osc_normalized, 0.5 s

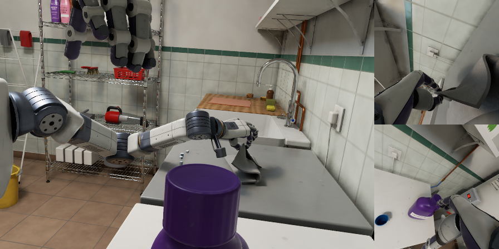R 538 72 1220, 0 0 -100, 100 0 0, 96, tips 15 -12 123, 21 106 124, 4 106 125, -13 107 122, -28 104 102. L 352 761 926, -13 70 -71, -59 -63 -51, 18, tips 18 -41 124, 21 -59 126, 4 -90 126, -12 -107 121, -28 -83 109. Base. Camera 803 -118 1228, -60 76 -24, 77 63 7

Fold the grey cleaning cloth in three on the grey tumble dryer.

[0.000, 0.000, 0.000, 0.000, 0.000, 0.000, -1.00, 0.000, 0.000, 0.000, 0.000, 0.000, 0.000, 0.000, 0.000, 0.000, 0.000, 0.000, 0.000, 0.000, 0.000, 0.000, 0.007, 0.046, 0.023, 0.108, 0.205, 0.195, 0.92, 0.000, 0.000, 0.000, 0.000, 0.000, 0.000, 0.000, 0.000, 0.000, 0.000, 0.000, 0.000, 0.000, 0.000, 0.000, 0.000, 0.000, 0.000]
